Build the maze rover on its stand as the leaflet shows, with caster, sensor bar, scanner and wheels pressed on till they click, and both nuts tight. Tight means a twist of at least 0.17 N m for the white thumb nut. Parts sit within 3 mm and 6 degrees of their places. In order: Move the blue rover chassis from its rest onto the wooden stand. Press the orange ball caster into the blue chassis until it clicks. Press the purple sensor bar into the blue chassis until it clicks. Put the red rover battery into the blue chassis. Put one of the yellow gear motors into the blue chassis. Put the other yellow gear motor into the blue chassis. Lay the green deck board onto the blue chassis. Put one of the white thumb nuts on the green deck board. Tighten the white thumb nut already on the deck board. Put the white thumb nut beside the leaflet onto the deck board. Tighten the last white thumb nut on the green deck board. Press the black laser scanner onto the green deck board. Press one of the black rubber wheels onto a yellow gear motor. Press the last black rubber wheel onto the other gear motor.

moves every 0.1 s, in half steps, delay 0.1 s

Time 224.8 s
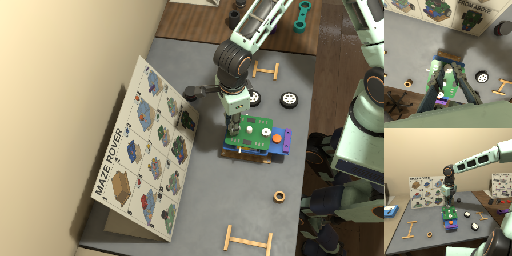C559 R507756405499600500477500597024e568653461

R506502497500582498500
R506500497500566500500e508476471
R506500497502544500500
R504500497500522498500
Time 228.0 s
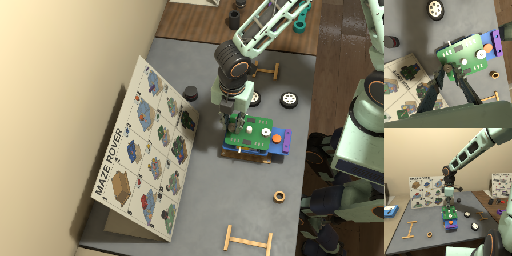C559 R507757405499600500587501452024e573634430

R504502499500522498500
R504502499502508500500
hold
hold
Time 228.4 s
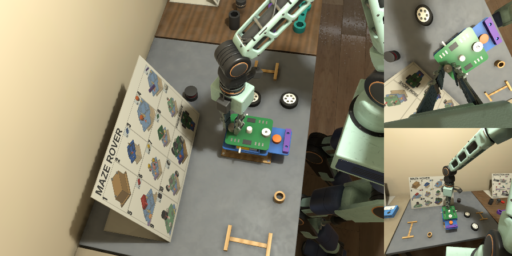C559 R507757406499600500580501440024e574633429

R504500499500500498490
hold
hold
hold
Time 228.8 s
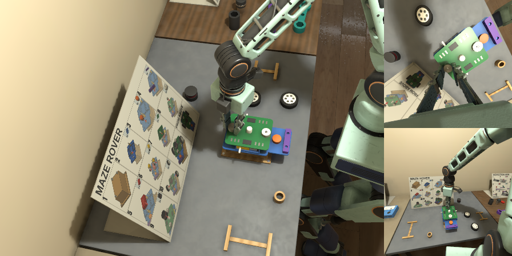C559 R507757406500600500580501440023e573633429

hold
hold
R504502499500514498500
R504502499500528498500
R504500499500524498500
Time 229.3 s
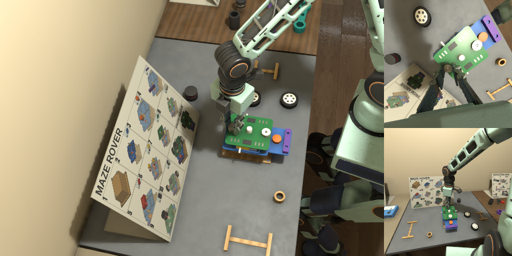C559 R507757406500600500576501435023e573633429

R504500499500514500500
hold
hold
R504500499500500498514
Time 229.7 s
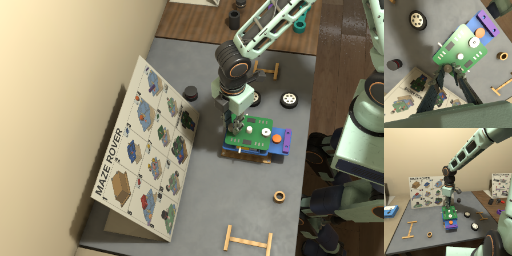C559 R507757406499600500570501428024e574633427

hold
hold
hold
hold
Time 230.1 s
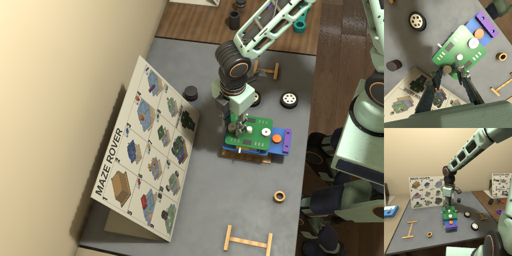C559 R507757406500600500570500428038e574633427

hold
R498486500500496500500
R498470500500490500506
R500458500500486500500e524492496
R500458498500486500500
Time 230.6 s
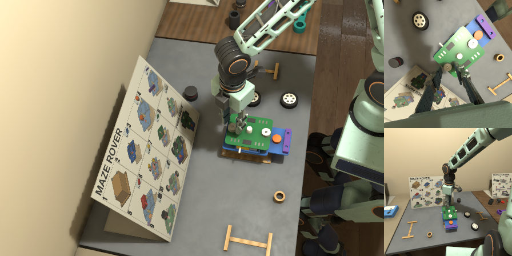C559 R507751406500600500574500433044e577631427

R500474500500492500500
R500492500
hold
hold
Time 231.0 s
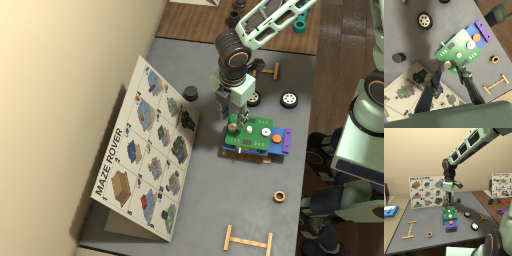C559 R507748406500600500577500436044e579630426

hold
hold
R497498509500490500505
R495498517500478500504
R493496523500472500500
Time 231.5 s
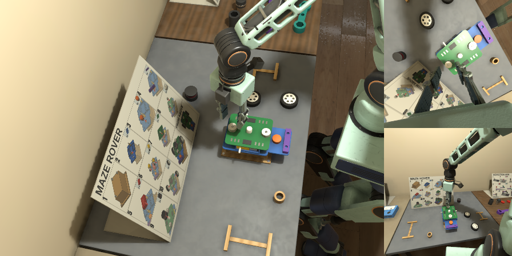C559 R507747407500600500580500440048e579631426

R494494527500468500500
R494494529500464500503
R495496531500464500505e502508528
R495496531500464500500
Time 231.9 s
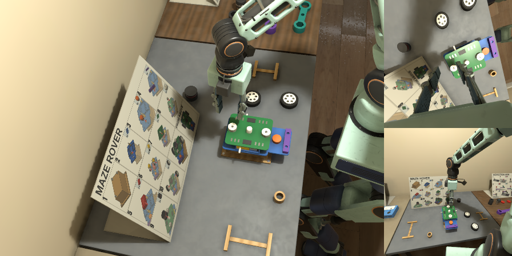C559 R505746414500600500594500466053e580632431

R495496531500462500503
R495496531500462500500
R495496531500464500500
R495496533500464500500
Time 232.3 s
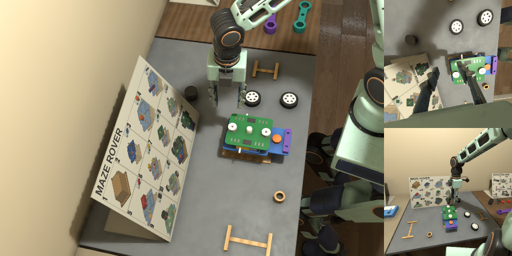C559 R504745420500600500600500491056e580633435

R493496531500464500505
R493496531502464500500e499512533
R493498531502464500503
R493498531500462500500
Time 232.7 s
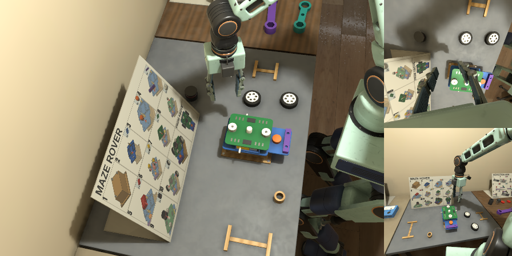C559 R502744427500600500598500522064e580636443

R492496529500462500500
R492494529500464500500
R492496529500464500500
R488502526500464500500
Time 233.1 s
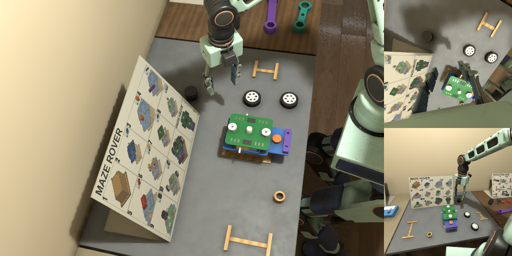C559 R501743434500600500587500549064e581639449

R483510521500464500505e487526532
R481512519502464500500
R479512519502462500500
R480510517500464500497
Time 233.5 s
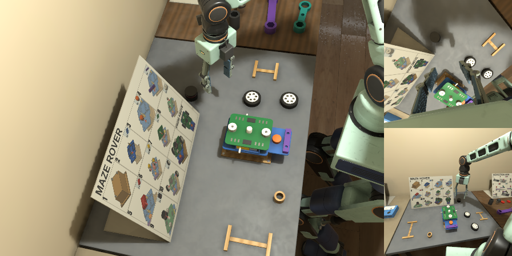C559 R497746439500600500570500572069e577644455

R482512517500464500500e486526530
R481510519500462502500
R481510519500462500500
R481508519500464500500
